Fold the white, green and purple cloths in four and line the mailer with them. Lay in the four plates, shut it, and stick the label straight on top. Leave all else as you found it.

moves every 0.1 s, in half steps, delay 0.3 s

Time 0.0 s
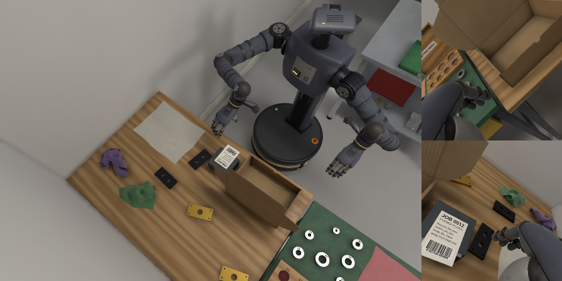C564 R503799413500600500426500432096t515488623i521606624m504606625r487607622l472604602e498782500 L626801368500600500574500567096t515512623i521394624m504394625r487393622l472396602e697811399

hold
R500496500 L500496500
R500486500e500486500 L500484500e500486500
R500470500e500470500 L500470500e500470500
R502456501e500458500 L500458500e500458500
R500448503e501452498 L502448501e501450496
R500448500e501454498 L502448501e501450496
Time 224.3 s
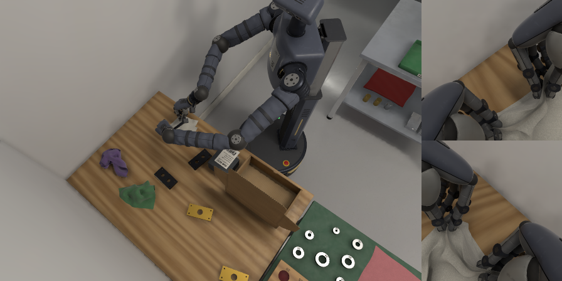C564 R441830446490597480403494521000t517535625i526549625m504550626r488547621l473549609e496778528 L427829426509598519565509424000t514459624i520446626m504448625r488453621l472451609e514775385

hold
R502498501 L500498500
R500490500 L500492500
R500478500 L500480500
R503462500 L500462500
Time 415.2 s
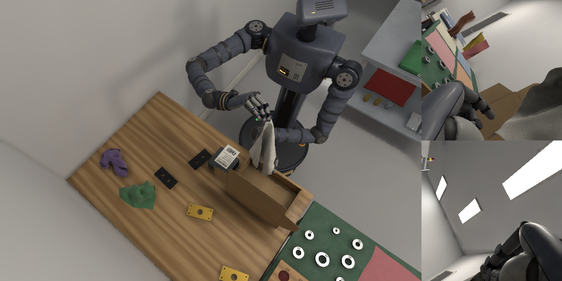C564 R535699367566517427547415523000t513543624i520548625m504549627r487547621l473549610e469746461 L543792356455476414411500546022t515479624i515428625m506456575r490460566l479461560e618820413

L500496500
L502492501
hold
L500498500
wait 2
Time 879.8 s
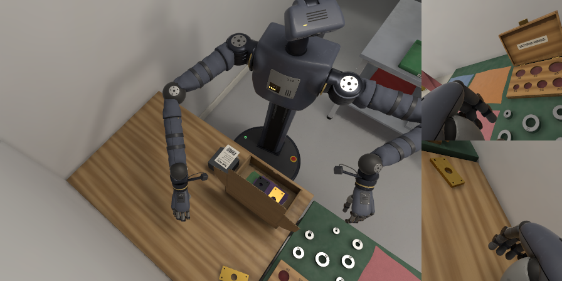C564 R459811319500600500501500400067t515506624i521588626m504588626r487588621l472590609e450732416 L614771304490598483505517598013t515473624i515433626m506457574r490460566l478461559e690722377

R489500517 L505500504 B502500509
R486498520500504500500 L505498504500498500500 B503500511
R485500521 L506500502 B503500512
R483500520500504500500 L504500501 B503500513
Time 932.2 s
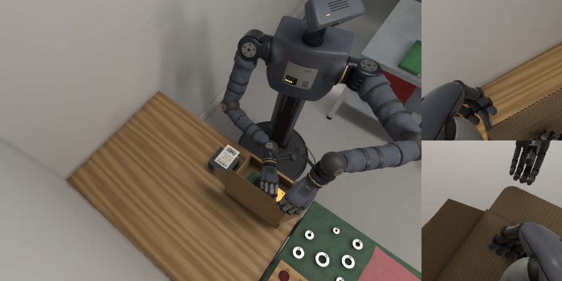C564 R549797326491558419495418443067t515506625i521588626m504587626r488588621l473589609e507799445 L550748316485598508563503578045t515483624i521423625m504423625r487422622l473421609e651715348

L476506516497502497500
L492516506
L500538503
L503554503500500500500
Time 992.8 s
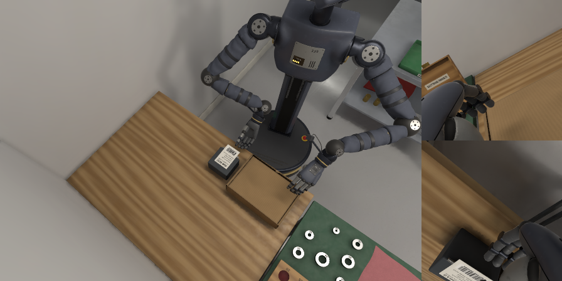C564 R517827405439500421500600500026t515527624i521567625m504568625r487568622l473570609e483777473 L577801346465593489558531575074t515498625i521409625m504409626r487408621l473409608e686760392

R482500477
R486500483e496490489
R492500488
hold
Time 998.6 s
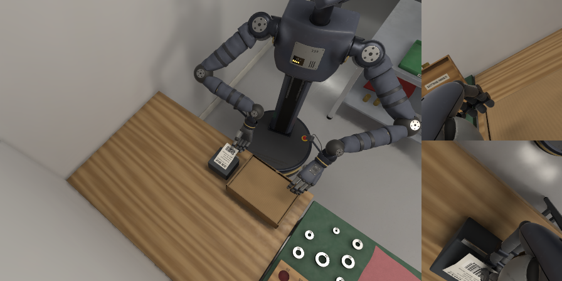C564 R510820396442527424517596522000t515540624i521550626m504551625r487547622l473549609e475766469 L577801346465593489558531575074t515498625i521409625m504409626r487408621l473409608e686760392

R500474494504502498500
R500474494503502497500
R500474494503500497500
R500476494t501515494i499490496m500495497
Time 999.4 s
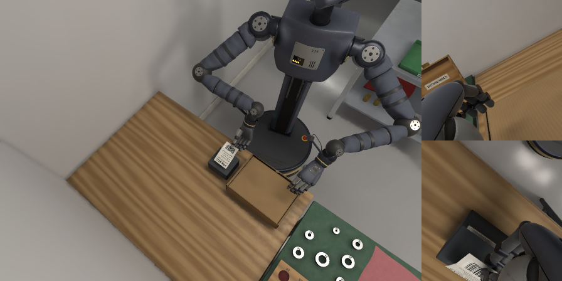C564 R510811394442532425519595525000t515540624i521550626m504551625r487547622l473549609e474762467 L577801346465593489558531575074t515498625i521409625m504409626r487408621l473409608e686760392

R501482496501502498500
R498488499
hold
hold
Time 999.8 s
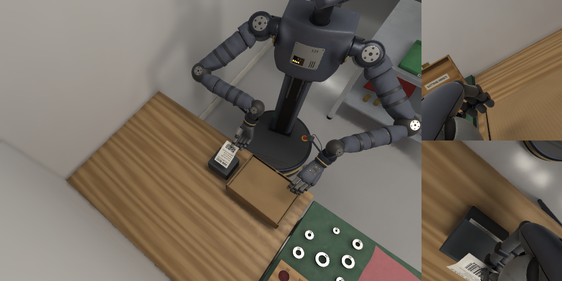C564 R510806392442534426520594527000t515540624i521550626m503551625r487547622l473549609e473760465 L577801346465593489558531575074t515498625i521409625m504409626r487408621l473409608e686760392

R500500500
hold
Lt500497500i500505500m500504500r500505500l500504501
R503498497 L501500496501504498500i500506501m500505500l500505501
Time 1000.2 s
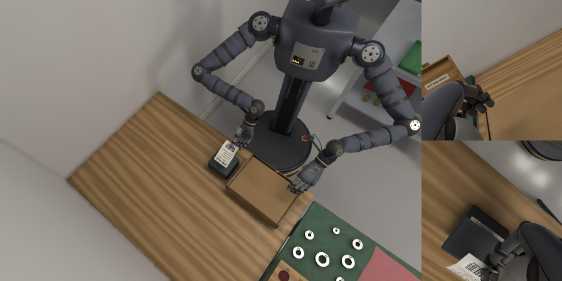C564 R510805392442534426521594527000t515540624i521550626m503551625r487547622l473549609e473759465 L577801346465593489558531575074t515498625i521409625m504409626r487408621l473409608e686760392

R508498494501500498500 L501498490500508497500t500497500i500506501m500505500r500505500
R514496486 L501498480500514497500t500497500i500505500m500505500r500505500l499499499
R521494478501500498500 L501502474498520496500t500497500m500505500r500505500l499497498
R525492474 L500500472498522496500t500497500i500504500m500505500r500505500l499497498
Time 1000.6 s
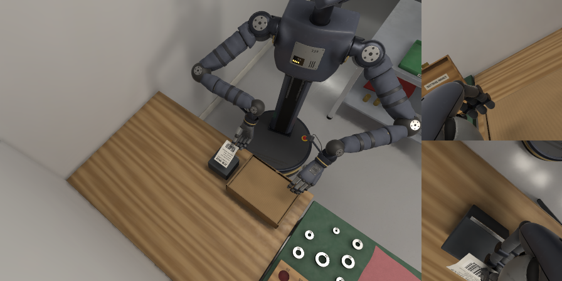C564 R510805392442534426521594527000t515540624i521550626m503551625r487547622l473549609e474759464 L577801346465593489560531574068t515496625i521413626m504413626r487412621l474416611e686759391

R526492475501500498500 L499498470498522496500t500497500i500505500m500505500r500505500l499492498
R528494476 L498498472498524496500t500496500i500505500m500505500r500505500
R528496476503500497500 L494500476498524496500t500496500i500505500m500506500r500505500
R526496475 L494500479497522497500t500496500i500506500m500506500r500505500
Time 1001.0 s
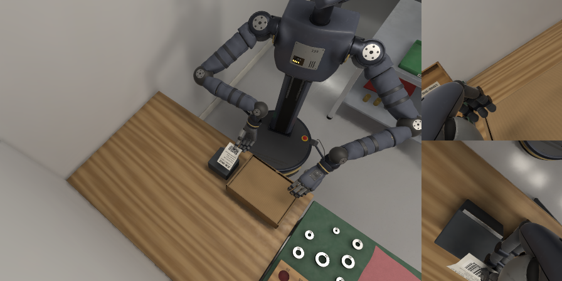C564 R515804387442536427522593528000t515540624i521550626m503551625r487547622l473549609e478760458 L577801340467594493571530564059t515492625i521419626m504419626r487419621l473417611e684751387

R528496474501500498500 L494498479497522497500t500496500i500506500m500506500r500505500
R529498475503500500500 L493498481497524495500t500496500i500506500m500506500r500505500e477482483
R528498474504500498500 L490498481497524495500t500495500i500506500m500506500r500505500
R528498474 L489498483498524496500t500495500i500506500m500506500r500505500
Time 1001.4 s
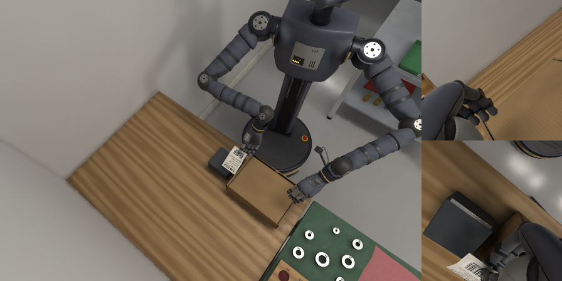C564 R520803382443538427523593529000t515540624i521550626m503551625r487547622l473549609e483761451 L576801335468595497581529551047t515488625i521426626m504426626r487425621l472410609e680745382

R528498474 L487500484497522497500t500495500i500506500m500506500r500505500
R529498475501500498500 L489500485497522497500t500495500i500506500m500506500r500505500
R529498475503500497500 L490500487497522497500t500495500i500506500m500506500r500505500
R528500474 L489500488497522497500t500494500i500506500m500506500r500505500
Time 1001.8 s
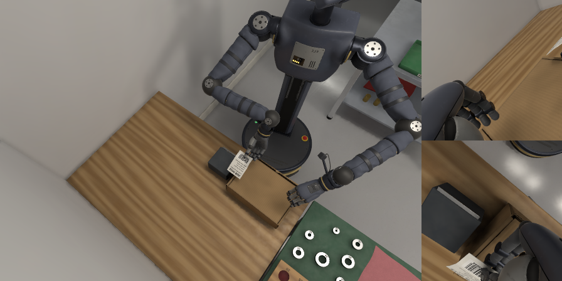C564 R526803376443540428524592531000t515540624i521550626m503551625r487547622l473549609e489761445 L574801331471596501590527535033t515482625i521434626m504434626r487431621l472410609e674746380

R528500474501500498500 L486500491497522497500t500494500i500506500m500506500r500505500
R529502475503500497500 L482502493497522497500t500494500i500507500m500506500r500505500
R530502473 L481502495497522497500t500494500i500507500m500506500r500505500
R530504473501500498500 L480504496497522497500t500494499m500505499r500505500
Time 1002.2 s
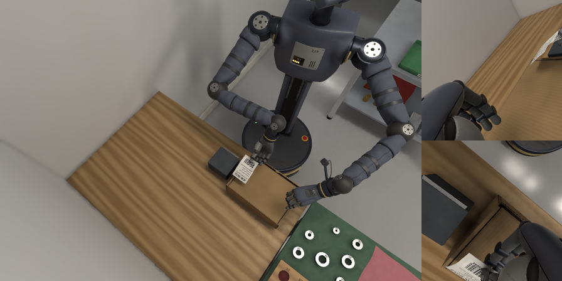C564 R533803370443541429526591532000t515540624i521550626m503551625r487547622l473549609e495761439 L571801328473596503595526519019t515476625i521441626m504441626r487438621l472410609e667749378

R530504473501500498500 L480504496497520497500t500494499r500505500
R533506473503500497500 L477506499496520499500t500495500i500502499r500505500
R533506473 L475506502496520499500m500501500r500505500
R533506473501500498500 L473508504496522499500t500497500r500503500
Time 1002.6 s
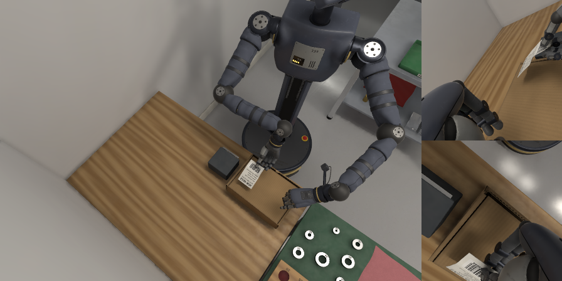C564 R539804364444543430527590534000t515540624i521550626m503551625r487547622l473549609e502761434 L567802328476597505597524502005t515468624i521448626m504448625r488444622l472410609e657751377

R533508470503500500500 L472506505496520499500t500495500
R532510472504500498500 L471506507496520499500
R530510473 L472506505496518499500t499496500
R524506481 L479504503498514499500
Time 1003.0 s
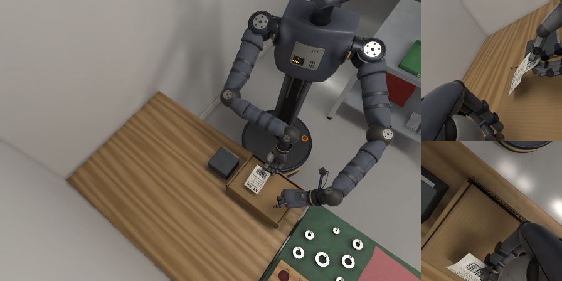C564 R546805358444545431528589535000t515540624i521550626m503551625r487547622l473549609e511761429 L562803328477597506596524487000t516464624i521450625m504450625r488449622l472410609e647751376

R515504489500500497500 L487502502498508499500t500494498i499503499m500501499
L493500502t501488496i499507498m500503499
R503500500 Lt502483493i499510496m501504498l500501500
hold
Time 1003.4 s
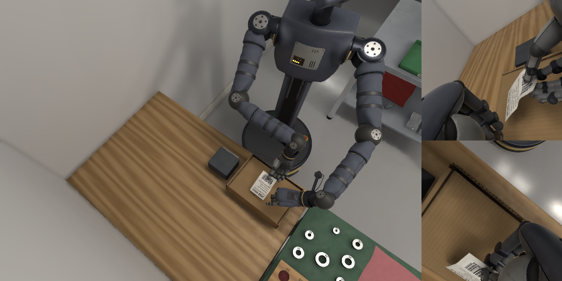C564 R552807353444547431529588537000t515540624i521550626m503551625r487547622l473549609e517761427 L557805329478597507594523475000t515460625i521449626m504450625r488449622l472410609e638751376

hold
Ll501502500
R500502500 L497502503
R500506500 L492504506
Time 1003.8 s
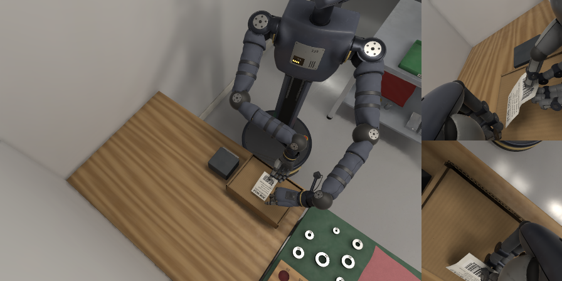C564 R552807352445547431530588537000t515540624i521550626m503551625r487547622l473549609e517761427 L556805329479597506594522474000t515457623i521449626m505451625r488449622l472411609e637751376

R500510500 L488506508l500501500
R500512500t500514495i499489496 L488506508
R500512500 L487508510l500501500
R500510500 L487508510l500501500
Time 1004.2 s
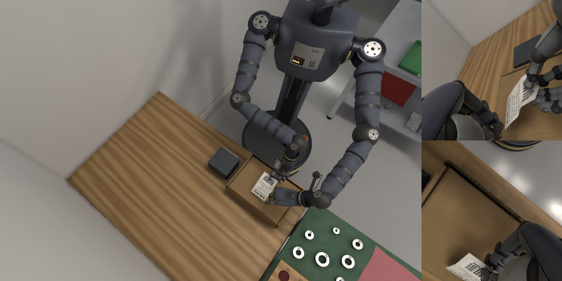C564 R552808352445547431530588537000t515540624i521550626m503551625r487547622l473549609e518761427 L555805330479597506594522474000t515456623i521449626m505451625r488449622l473413609e637751376

R500508500 L487506510l500501500e496498499
R500508503 L487504510l500501500
R502508504 L487504510l500501500
R503508503 L487506510
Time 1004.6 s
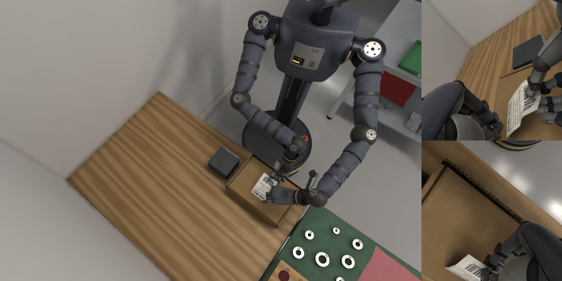C564 R552811352445547431530588537000t515540624i521550625m503551625r487547622l473549609e518762427 L552807332479598506594522474000t515456623i521449626m505451625r488449622l473415609e636752377

R503506503 L486508507l500501500
R502506504 L486508507
R502506504 L488508508l500501500
R502508504 L487508510
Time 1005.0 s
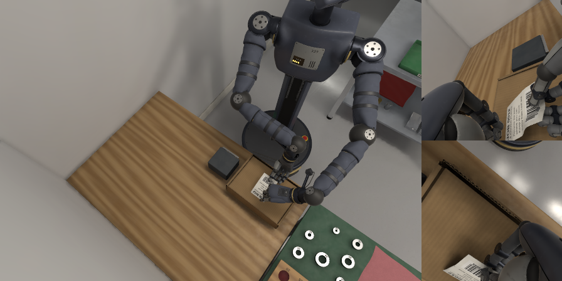C564 R553812353445547431530588537000t515540624i521550625m503551625r487547622l473549609e518763427 L549809334479598506594522474000t515456623i521449626m505451625r488449622l473416609e634752377

R503508503 L487508510l500501500
R503508503 L488508508
R503508503 L490510505
R503508503 L492512506l500501500
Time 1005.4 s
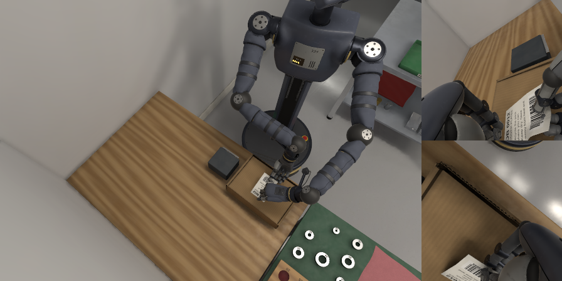C564 R553814353445547431530588537000t515540624i521550625m503551625r487547622l473549609e519764428 L546810336479597506594522474000t515456623i521449626m505451625r488449622l473417609e633753378

R502508504 L491514508
R502508504 L489512507
R500508503 L490512505l500501500
R500506500t501516494 L493508505
